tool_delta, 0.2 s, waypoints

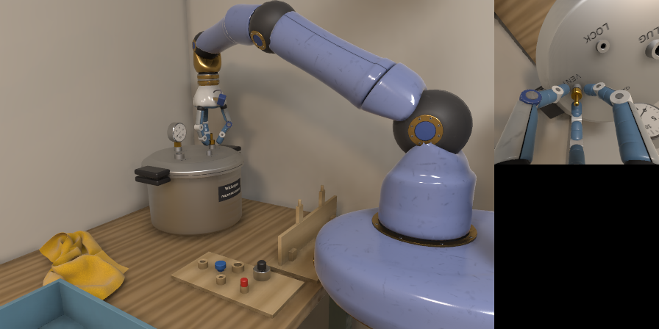R -105 196 1063, 0 100 0, -100 0 7, 26, tips 0 -21 147, 18 11 147, -18 10 147. Base. Camera 413, -1 25 97, 100 3 0

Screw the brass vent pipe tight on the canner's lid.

R500500500500500440501t500501500i500500500m500500500 B500500500
